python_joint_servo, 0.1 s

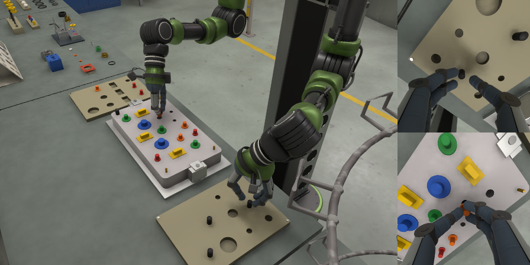R joints -13 0 107 23 -75 143, 486 -86 77, -2 -3 -100, -63 -77 4, 0, tips 0 -9 145, 12 8 146, -12 9 147. L joints 26 -3 102 38 -88 107, 454 325 37, 0 0 -100, 65 -76 0, 18, tips 0 18 145, 12 -17 147, -12 -17 147. Torso joints 692. Base. Camera 849 680 668, -43 -64 -64, -83 56 0
right.servo_j([-0.233, -0.007, 1.859, 0.395, -1.316, 2.494])
right.gripper.move(0.000)
right.move_thumb(0.000, -0.009, 0.145)
right.move_index(0.012, 0.008, 0.146)
right.move_middle(-0.012, 0.009, 0.147)
left.servo_j([0.449, -0.050, 1.781, 0.672, -1.529, 1.875])
left.gripper.move(0.018)
left.move_thumb(0.000, 0.018, 0.145)
left.move_index(0.012, -0.017, 0.147)
left.move_middle(-0.012, -0.017, 0.147)
torso.move(0.692)
base.move(0.000, 0.000, 0.000)

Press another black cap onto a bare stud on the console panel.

right.servo_j([-0.232, -0.010, 1.832, 0.397, -1.288, 2.481])
right.move_thumb(0.000, -0.005, 0.144)
right.move_index(0.012, 0.005, 0.145)
right.move_middle(-0.012, 0.006, 0.145)
left.servo_j([0.448, -0.053, 1.749, 0.673, -1.501, 1.852])
left.gripper.move(0.016)
left.move_thumb(0.000, 0.016, 0.145)
left.move_index(0.012, -0.014, 0.147)
left.move_middle(-0.012, -0.015, 0.147)
